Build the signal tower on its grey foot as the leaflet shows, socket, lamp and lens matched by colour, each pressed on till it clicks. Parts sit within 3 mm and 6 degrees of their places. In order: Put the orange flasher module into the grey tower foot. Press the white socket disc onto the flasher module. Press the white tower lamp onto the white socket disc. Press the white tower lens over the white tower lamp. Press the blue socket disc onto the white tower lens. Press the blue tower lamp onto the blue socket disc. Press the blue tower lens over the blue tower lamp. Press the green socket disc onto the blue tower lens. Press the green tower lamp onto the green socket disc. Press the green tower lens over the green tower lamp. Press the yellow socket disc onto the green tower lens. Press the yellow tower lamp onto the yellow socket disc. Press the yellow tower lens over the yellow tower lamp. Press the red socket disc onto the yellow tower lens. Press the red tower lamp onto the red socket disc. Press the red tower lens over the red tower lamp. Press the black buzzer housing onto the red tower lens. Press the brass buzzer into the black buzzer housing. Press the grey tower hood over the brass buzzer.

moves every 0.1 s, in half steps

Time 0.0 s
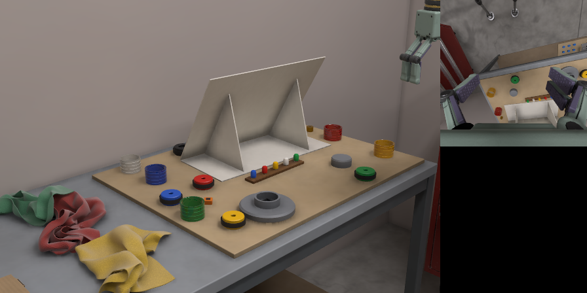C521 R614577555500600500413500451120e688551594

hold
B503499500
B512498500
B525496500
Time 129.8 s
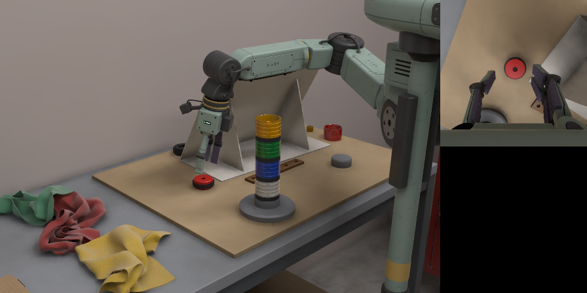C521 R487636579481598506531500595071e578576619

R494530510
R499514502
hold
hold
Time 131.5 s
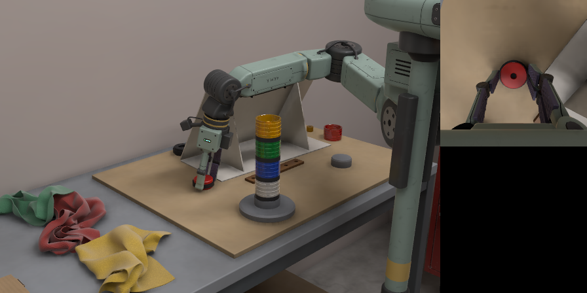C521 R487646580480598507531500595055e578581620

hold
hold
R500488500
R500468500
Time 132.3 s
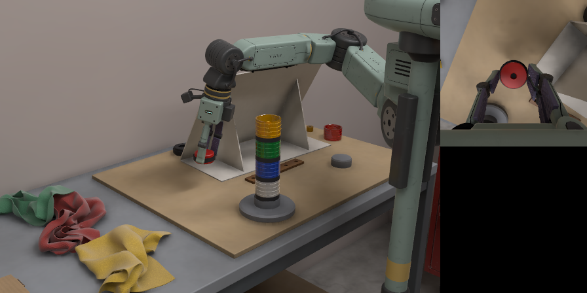C521 R489625578480598507531500595054e579573618

R519398473
R527402466
R534408458
R542412450
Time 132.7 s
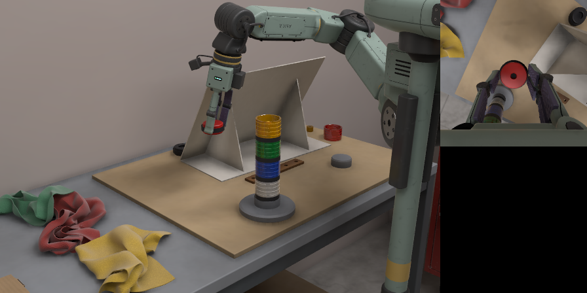C521 R495604570480598507531500595054e581562615

R548420446
R556430443
R564444437e517470490
R572456434498500499500
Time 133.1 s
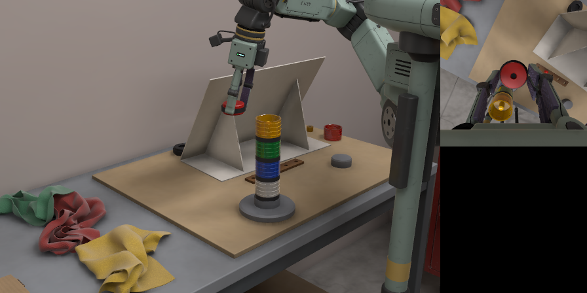C521 R508589557479598507530500595054e585553612

R577470436
R576488440e506500500
R561502456e487522510
R540512475e491518507
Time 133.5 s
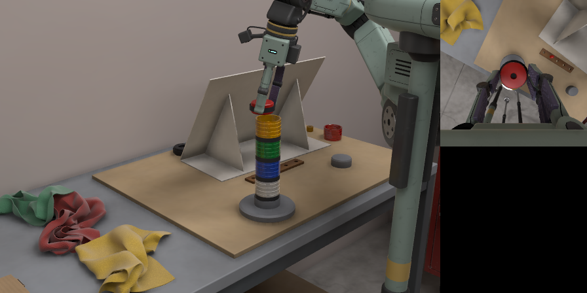C521 R523587546479598507531500595054e587552612

R523512486
hold
hold
hold
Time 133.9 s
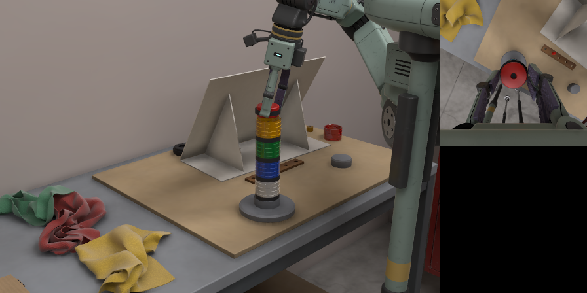C521 R525588545480598506531500595054e587553612

R503502497
R504504495
R503508497
R500512500
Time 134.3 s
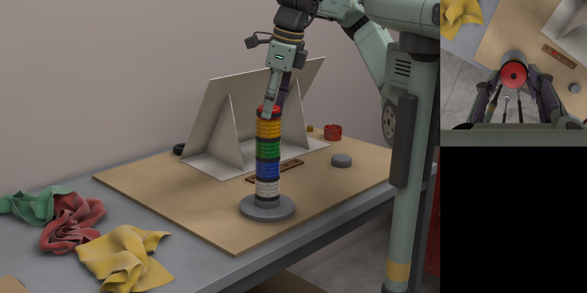C521 R525590545480598507530500595054e587553612

R500516500
R500516500
R500514500
R500518500
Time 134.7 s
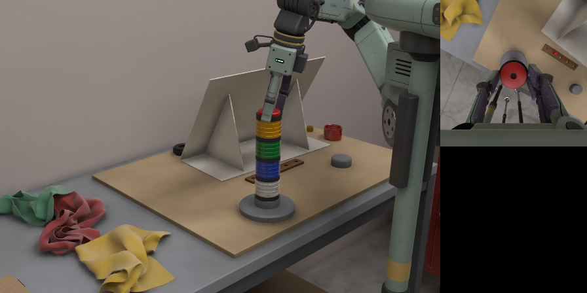C521 R525591545479598507531500595054e588554613

R500518500
hold
R500508500
R500500500
R501498498
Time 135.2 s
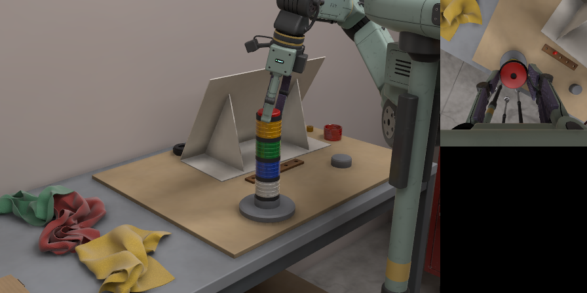C521 R525591545480598507531500595054e588554613

hold
R501498498
hold
R501498498498500499514
hold
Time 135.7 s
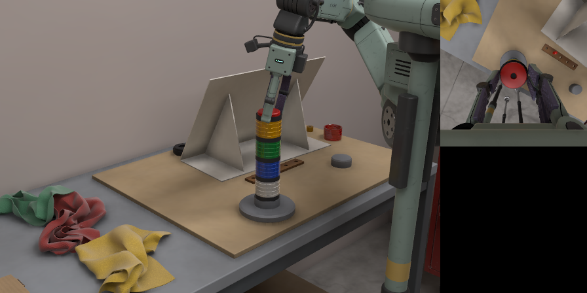C521 R525591545480598507531500595055e588553613

hold
hold
hold
hold
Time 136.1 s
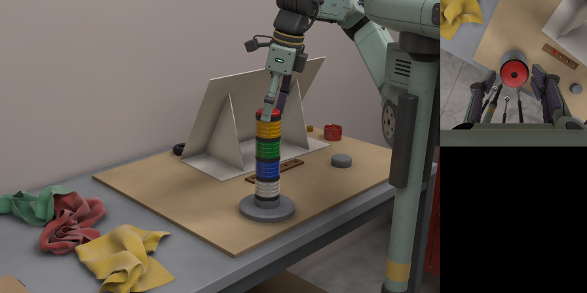C521 R525591545480598506531500595069e588554613

R499496502
R500478504
R506462511499500497500
R518458542500500496500e522512509
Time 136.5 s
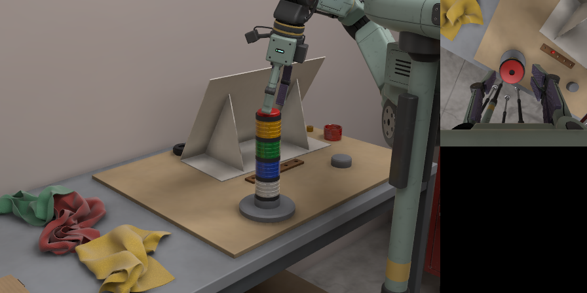C521 R526585547481598506530500595069e589553612

R526468575499500493500
R525498592497500492500e567538521
R520528599499500493500e585534515
R510550593499500493500e585520504
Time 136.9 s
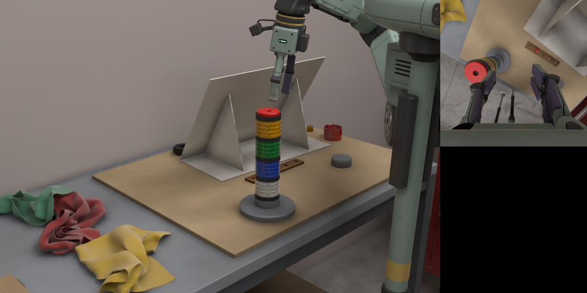C521 R531585564485599504530501595069e602560617

R503562588499500491500e563524504
R497574581499500491500e546526504
R492582572499500493500e536522502
R491586565499500493500e522526505
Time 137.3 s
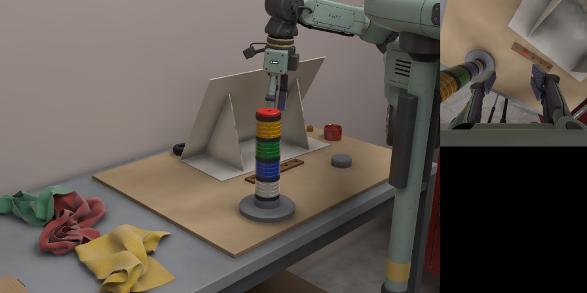C521 R530603584492600502530501595069e613566617

R489592558499500493500e506540511
R487598549499500493500e497548514
R487600538500500494500e490550513
R490598526500500494500e491544511
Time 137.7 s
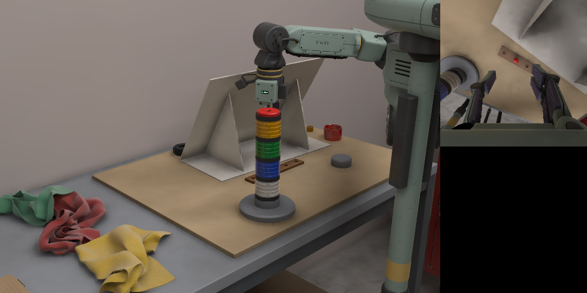C521 R527624594498600500530500595069e613576620

R493588517500500496500e494538509
R495568507
R497544501
R500520500
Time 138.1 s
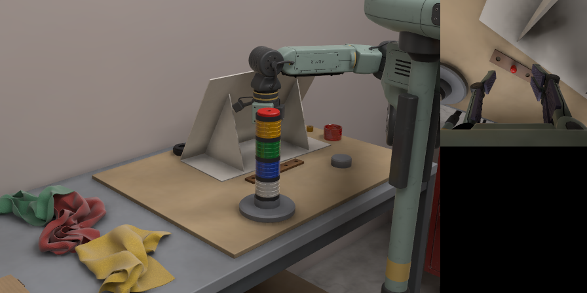C521 R526637595500600500530500595069e612582622

hold
hold
hold
R498510499500500500460
R498520499500500500460
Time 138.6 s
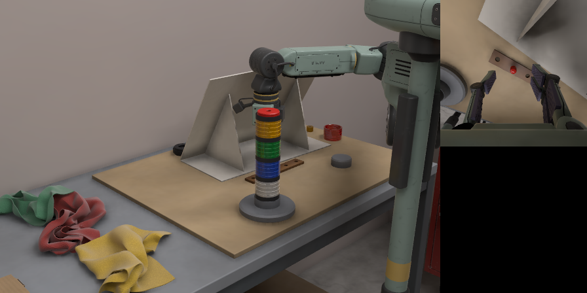C521 R526638595500600500530500595068e613583622

R498528499500500500460
R500532500500500500463
R500524500
R500512500
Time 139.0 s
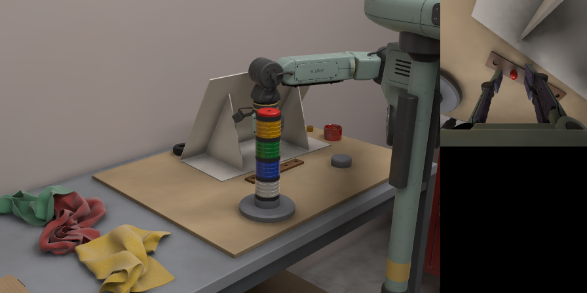C521 R526644595500600500530500595038e612586622

hold
hold
hold
R500500500500500500480
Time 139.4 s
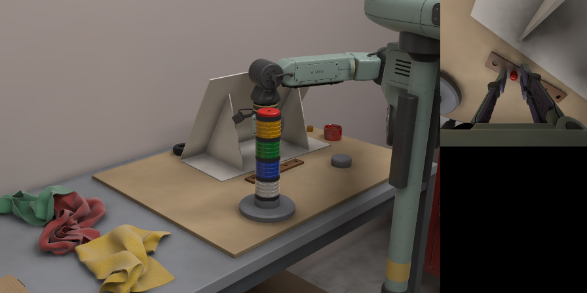C521 R526645595500600500530500595026e612586622

hold
hold
hold
hold
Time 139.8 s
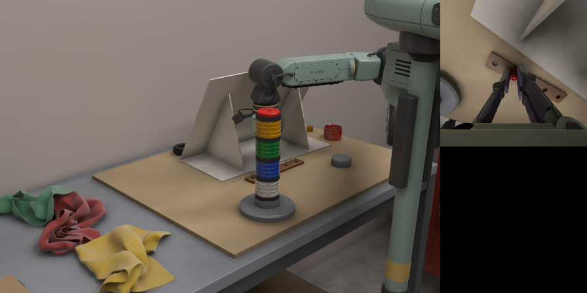C521 R526645595500600500530500595013e612586622

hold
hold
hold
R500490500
